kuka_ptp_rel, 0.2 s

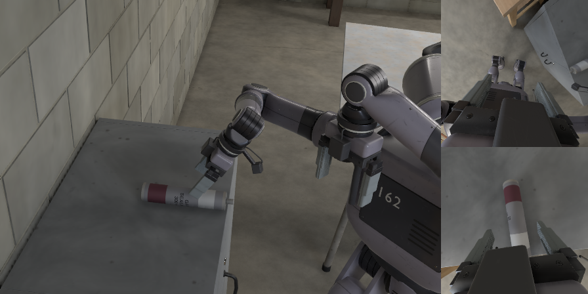R joints 61 83 -41 131 -113 106 -97, 376 -433 85, 37 -37 -85, -70 -71 0, 94. L joints 132 -4 -79 62 -54 113 -102, 339 -40 300, 0 0 -100, 0 -100 0, 94. Torso joints 305. Camera 1081 465 935, -54 -64 -55, -78 62 5

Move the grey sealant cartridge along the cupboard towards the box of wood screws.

R: PTP_REL {A1 -0.04, A2 -0.23, A3 0.07, A4 -0.04, A5 -0.10, A6 0.17, A7 0.04}
